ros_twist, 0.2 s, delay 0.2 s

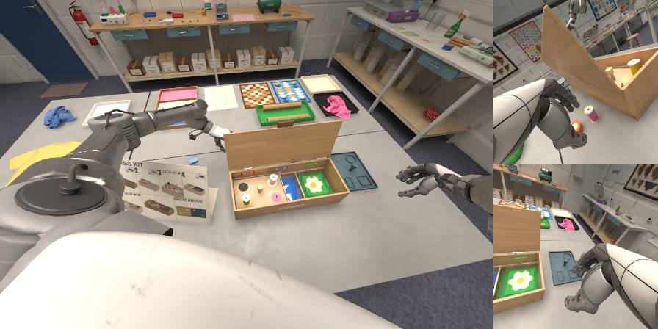R 545 -372 316, 4 25 -97, 98 -17 0, 49, tips 13 18 134, 25 83 135, 7 84 135, -11 84 131. L 622 301 138, -2 -32 -95, -16 94 -31, 53, tips 13 -16 134, 25 -85 136, 6 -86 135, -11 -86 131. Base. Head 20 54. Camera 124 24 801, 54 20 -82, 34 -94 0

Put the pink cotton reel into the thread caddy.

right_twist: {linear: {x: 0.000, y: 0.000, z: 0.000}, angular: {x: 0.00, y: 0.00, z: 0.00}}
right_gripper: {position: 0.049}
right_thumb: {thumb_x: 0.000, thumb_y: 0.000, thumb_z: 0.000}
right_index: {index_x: 0.000, index_y: 0.000, index_z: 0.000}
right_middle: {middle_x: 0.000, middle_y: 0.000, middle_z: 0.000}
right_ring: {ring_x: 0.000, ring_y: 0.000, ring_z: 0.000}
left_twist: {linear: {x: 0.001, y: -0.075, z: -0.042}, angular: {x: 0.00, y: 0.00, z: 0.00}}
left_gripper: {position: 0.053}
left_thumb: {thumb_x: 0.000, thumb_y: 0.000, thumb_z: 0.000}
left_index: {index_x: 0.000, index_y: 0.000, index_z: 0.000}
left_middle: {middle_x: 0.000, middle_y: 0.000, middle_z: 0.000}
left_ring: {ring_x: 0.000, ring_y: 0.000, ring_z: 0.000}
cmd_vel: {linear: {x: 0.000, y: 0.000}, angular: {z: 0.00}}
head: {pan: 0.00, tilt: 0.00}
